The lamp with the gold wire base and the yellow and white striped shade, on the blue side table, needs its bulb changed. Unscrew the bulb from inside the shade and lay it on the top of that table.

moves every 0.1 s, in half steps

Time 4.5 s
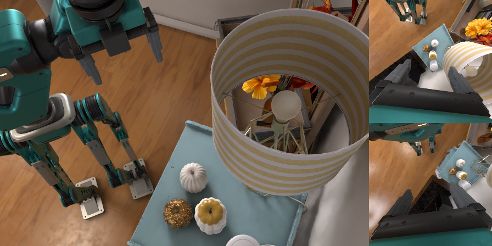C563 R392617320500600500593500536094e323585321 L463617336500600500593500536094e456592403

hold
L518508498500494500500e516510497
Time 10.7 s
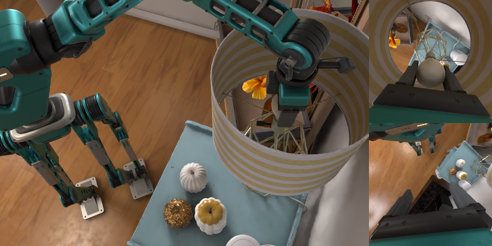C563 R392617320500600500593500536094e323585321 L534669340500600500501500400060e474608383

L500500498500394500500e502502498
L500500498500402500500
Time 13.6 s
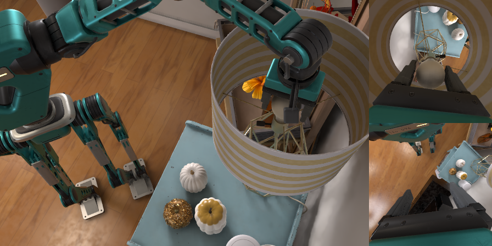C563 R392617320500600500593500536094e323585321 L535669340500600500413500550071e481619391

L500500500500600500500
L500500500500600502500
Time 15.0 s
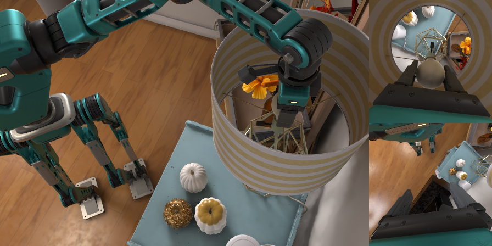C563 R393617320500600500593500536094e323585321 L535669340500600500518500598063e483622392

L500500500500500500496
hold
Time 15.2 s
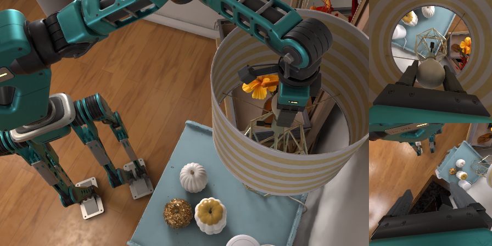C563 R393617320500600500593500536094e323585321 L535669340500600500518500598060e483622392

L500500500500500500496
hold
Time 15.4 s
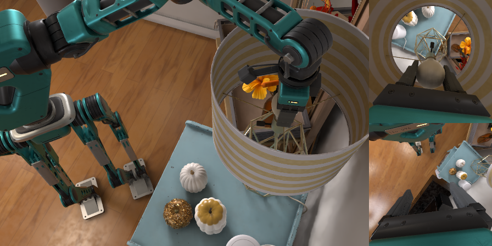C563 R393617320500600500593500536094e323585321 L535669340500600500518500598059e483622392

hold
hold
L500500500500482500500
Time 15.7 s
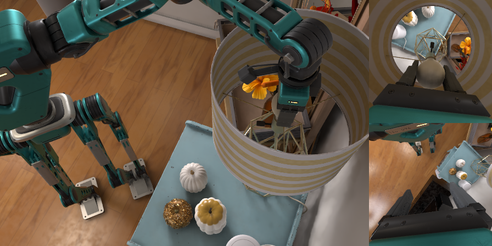C563 R393617320500600500593500536094e323585321 L535669340500600500518500598059e483622392

L500498500500456500506
L500498500500428500500
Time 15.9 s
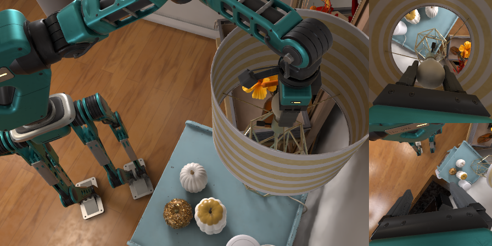C563 R393617320500600500593500536094e323585321 L535669340500600500502500600059e482621392

L500498500500408500500
L500498500500398500500
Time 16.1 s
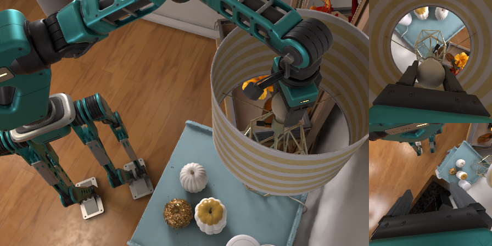C563 R393617320500600500593500536094e323585321 L535669340500600500467500595059e482620391

L500498500500394500500
L500498500500392500500e498494498
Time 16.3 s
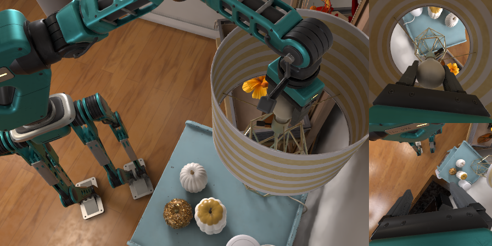C563 R393617320500600500593500536094e323585321 L535669340500600500433500574059e481619391

L500498500500392500500
L500498500500394500500
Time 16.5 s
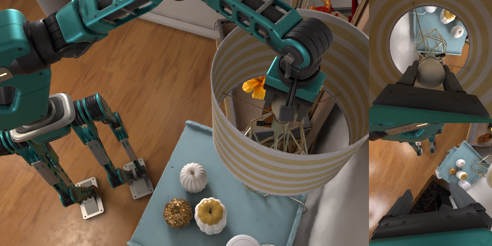C563 R393617320500600500593500536094e323585321 L535669340500600500408500540059e481618391

L500498500500394500500
L500498500500394500500
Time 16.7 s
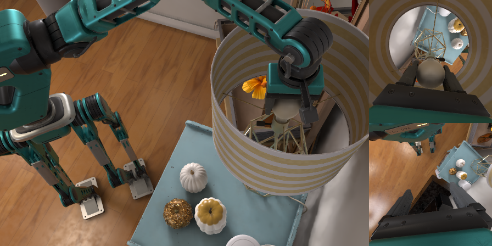C563 R393617320500600500593500536094e323585321 L535669340500600500400500500059e480617390

L500498500502394500500
L500498500502392500500
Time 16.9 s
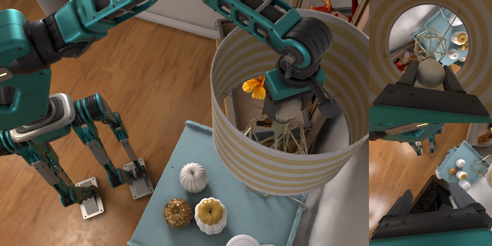C563 R393617320500600500593500536094e323585321 L535669340500600500408500460059e480616389

L500498500500392500500
L500498500500394500500
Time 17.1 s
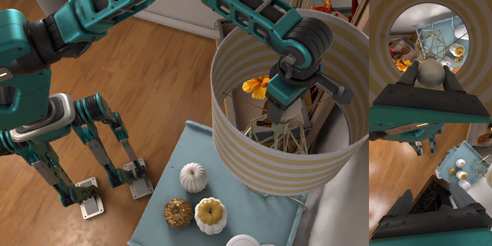C563 R392617320500600500593500536094e323585321 L535669340500600500432500426059e479614388

L500498500500394500500
L500498500500394500500
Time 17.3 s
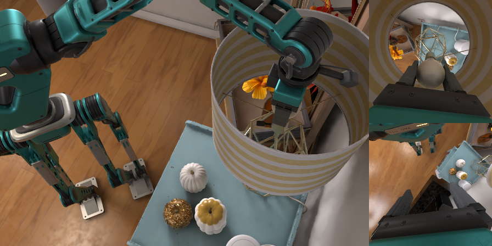C563 R393617320500600500593500536094e323585321 L535669340500600500467500405059e478613387

L500498500500394500500
L500498500500392500500
